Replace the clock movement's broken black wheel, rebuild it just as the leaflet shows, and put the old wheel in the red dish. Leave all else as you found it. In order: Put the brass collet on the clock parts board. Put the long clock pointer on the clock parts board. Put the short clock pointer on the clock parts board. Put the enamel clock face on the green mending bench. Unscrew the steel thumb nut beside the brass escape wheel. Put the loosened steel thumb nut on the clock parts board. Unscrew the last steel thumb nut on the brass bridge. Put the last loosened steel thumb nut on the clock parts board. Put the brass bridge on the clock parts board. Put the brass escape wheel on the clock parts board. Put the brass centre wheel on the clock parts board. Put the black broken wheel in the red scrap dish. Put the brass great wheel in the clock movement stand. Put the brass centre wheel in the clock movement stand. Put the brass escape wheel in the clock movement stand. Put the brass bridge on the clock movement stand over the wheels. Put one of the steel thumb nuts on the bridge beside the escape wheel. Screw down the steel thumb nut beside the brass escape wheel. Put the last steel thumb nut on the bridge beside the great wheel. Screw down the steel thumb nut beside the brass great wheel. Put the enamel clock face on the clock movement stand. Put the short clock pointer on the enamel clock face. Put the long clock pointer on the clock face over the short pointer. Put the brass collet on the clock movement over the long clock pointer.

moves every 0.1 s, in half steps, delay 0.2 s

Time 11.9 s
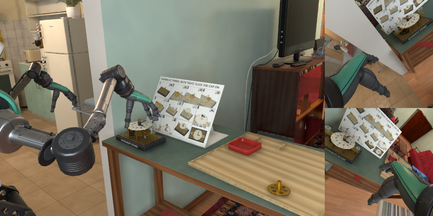C517 R475589512500600500575500566096t515488623i521606624m504606625r487607622l472604602e442576419 L377596591500600500424500435096t515512623i521394624m504394625r487393622l472396602e290598587

hold
R500494500 L500494500
R499484499e497480497 L499484499e500486497
R499470499e496462493 L499472499e497472494
R499458499501500499500e493450493 L499458499501500499500e496458493
R497452497e494450497 L499452499e498456493
R499446499e494448500 L499448499e500452494
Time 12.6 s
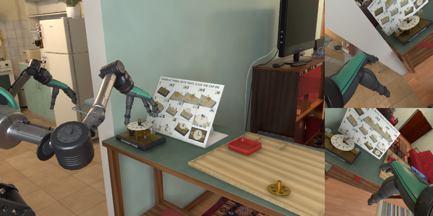C517 R475585512500600500575500566096t515488623i521606624m504606625r487607622l472604602e441572418 L377592591500600500424500435096t515512623i521394624m504394625r487393622l472396602e291595587

R500452500e494450500 L500452500e500454494
R501458501e494452500 L500458500e498456493
R500460500e493454499 L500460500e496456493
R500460500e494454497 L500460500e496456493
R500460500e494454497 L500458500e497456494
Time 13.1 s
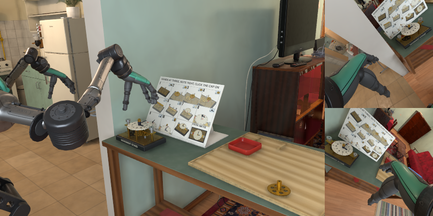C517 R474571512501600501575499566096t515488623i521606624m504606625r487607622l472604602e440558418 L377578591500600500424500435096t515512623i521394624m504394625r487393622l472396602e291582585

R500460500e496454499 L500460500e497458494
R500460500e496456499 L500460500e497460494
R500462500e496458499 L500462500e498460493
R500462500e496456499 L500462500e497458494
R500462500e496454499 L500462500e498458496
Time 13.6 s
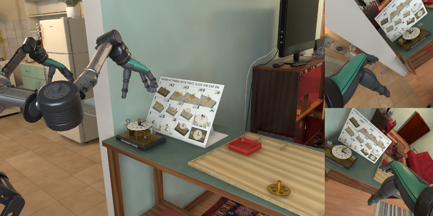C517 R475560512501600501575499566096t515488623i521606624m504606625r487607622l472604602e438545418 L377567591500600500424500435096t515512623i521394624m504394625r487393622l472396602e290570584

R500462500e497456500 L500462500e500460494
R500462500e497456500 L500462500e500460494
R500468500e496456499 L500466500e497462494
R500478500e496462496 L500476500499500501500e494468492
R501490499e497476494
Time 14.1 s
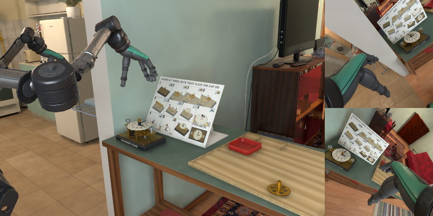C517 R475550512501600501575499566096t515488623i521606624m504606625r487607622l472604602e437533418 L377557591500600500424500435096t515512623i521394624m504394625r487393622l472396602e290559582

hold
R500502500499500501500
hold
hold
L484510499
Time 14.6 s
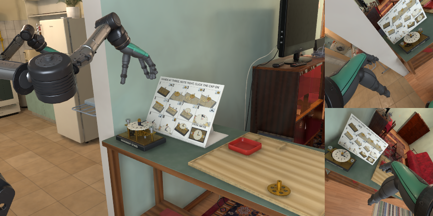C517 R475548512500600500575500566096t515488623i521606624m504606625r487607622l472604602e437528417 L377555591500600500424499435096t515512623i521394624m504394625r487393622l472396602e289555581

L465526497
L443544493
L429558493
L422564492
L422564492e395510436
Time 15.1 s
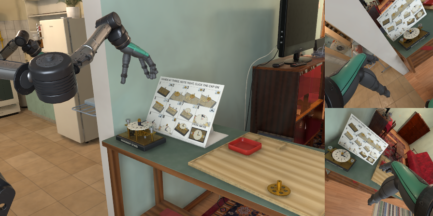C517 R475548512500600500575500566096t515488623i521606624m504606625r487607622l472604602e437528417 L368562590500600499424500435096t515512623i521394624m504394625r487393622l472396602e279556579

L422566492500500500500e409524416
L422568492e417526402
L421570491e426522394
L426564493
L453540497
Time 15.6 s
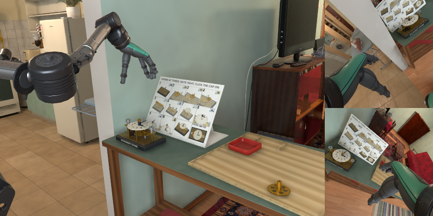C517 R475548512500600500575500566096t515488623i521606624m504606625r487607622l472604602e437528417 L347580588501600500424501435096t515512623i521394624m504394625r487393622l472396602e251560559

L483514500
hold
hold
hold
hold
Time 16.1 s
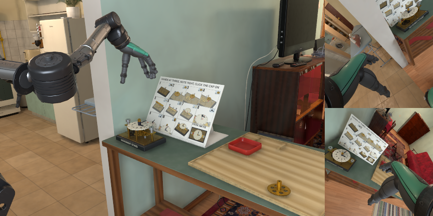C517 R475548512500600500575500566096t515488623i521606624m504606625r487607622l472604602e437528417 L339587588501600500424500435096t515512623i521394624m504394625r487393622l472396602e243562544

hold
hold
L490516507
L478536515
L465554522
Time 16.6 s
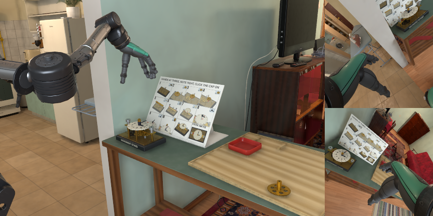C517 R475548512500600500575500566096t515488623i521606624m504606625r487607622l472604602e437528417 L338588588500600500424500435096t515512623i521394624m504394625r487393622l472396602e243562545

L458564524501500501500
L455562518
L454552508
L452540498
L449534487
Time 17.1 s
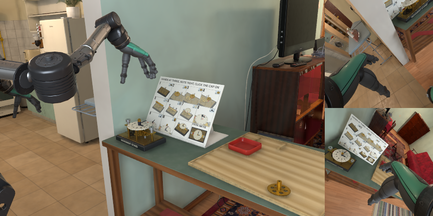C517 R475548512500600500575500566096t515488623i521606624m504606625r487607622l472604602e437528417 L328603593500600500424500435096t515512623i521394624m504394625r487393622l472396602e239562534

L443526473
L438520463e488484411
L445514465e503498409
L458510471e509500429
L478506485e506500462
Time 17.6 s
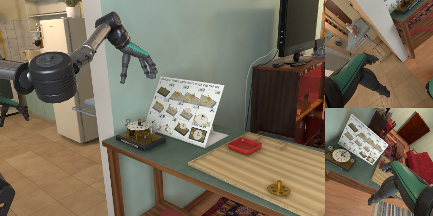C517 R475548512500600500575500566096t515488623i521606624m504606625r487607622l472604602e437528417 L313611587500600500425500434096t515512623i521394624m504394625r487393622l472396602e234557516

Le503502489
hold
hold
L500498500
B503498501
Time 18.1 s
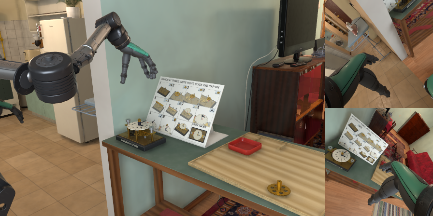C517 R475548512500600500575500566096t515488623i521606624m504606625r487607622l472604602e437528417 L309612584500600500424500434096t515512623i521394624m504394625r487393622l472396602e235557506

B508494502
B514490503
B520486504
B525482505
B530479506
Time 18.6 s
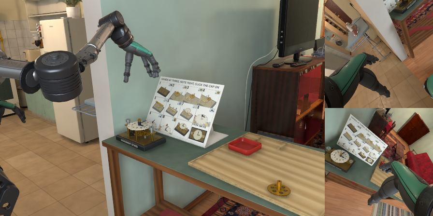C517 R479547513501600500575500566096t515488623i521606624m504606625r487607622l472604602e441528418 L313611584500600500425500434096t515512623i521394624m504394625r487393622l472396602e239557506

B534476507
B538474508
B541472508
B543470508
B545468509
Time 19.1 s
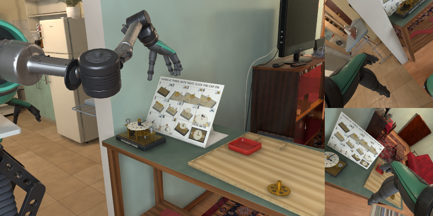C517 R500547520500600500573500568096t515488623i521606624m504606625r487607622l472604602e463528423 L332611587500600500427500432096t515512623i521394624m504394625r487393622l472396602e259557507

B546468510
B545468510
B544469509
B543470508
L497500500 B540472508
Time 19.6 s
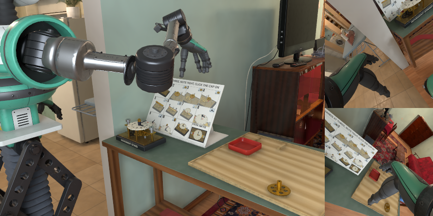C517 R529548529500600500571500571096t515488623i521606624m504606625r487607622l472604602e494528431 L359611590500600500429500429096t515512623i521394624m504394625r487393622l472396602e287557507

B537474508
B533477507
B529480506
B524483505
B518487504
